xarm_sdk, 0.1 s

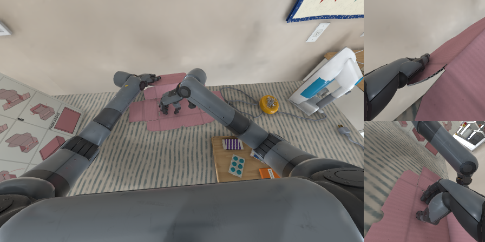R 498 19 924, 1 -1 -100, 16 99 0, 30, tips 18 24 124, 26 69 125, 6 70 125, -15 70 121. L 714 127 875, 8 -26 -96, -96 24 -14, 0, tips 69 -93 80, 27 -80 104, 6 -85 111, -16 -79 105. Base. Head -5 59. Camera 115 -6 1465, 51 -4 -86, -8 -100 0
right.set_servo_cartesian([497.9, 18.9, 924.4, -179.8, 0.7, 170.5])
right.set_gripper_position(262)
right.move_thumb(18.4, 23.6, 123.7)
right.move_index(25.5, 69.1, 124.6)
right.move_middle(5.6, 70.3, 124.9)
right.move_ring(-14.6, 70.0, 121.2)
left.set_servo_cartesian([714.2, 127.1, 874.6, -171.4, -13.1, -106.1])
left.set_gripper_position(0)
left.move_thumb(68.9, -92.6, 80.0)
left.move_index(27.2, -80.3, 103.8)
left.move_middle(5.6, -85.0, 111.1)
left.move_ring(-15.8, -78.8, 105.5)
base.move(0.0, 0.0, 0.0)
head.move(-4.5, 59.2)

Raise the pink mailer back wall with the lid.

right.set_servo_cartesian([498.5, 17.8, 909.3, -179.1, 0.5, 170.4])
right.set_gripper_position(307)
right.move_thumb(16.4, 25.6, 123.7)
right.move_index(26.5, 82.1, 126.6)
right.move_middle(5.6, 71.3, 125.6)
right.move_ring(-15.1, 69.9, 121.2)
left.set_servo_cartesian([714.7, 124.0, 874.4, -170.8, -12.9, -107.1])
left.move_thumb(67.6, -94.3, 79.1)
left.move_index(27.4, -77.7, 103.3)
left.move_middle(5.6, -84.9, 111.1)
left.move_ring(-16.0, -79.3, 105.4)
base.move(0.1, 0.0, 0.0)
head.move(-4.4, 59.0)
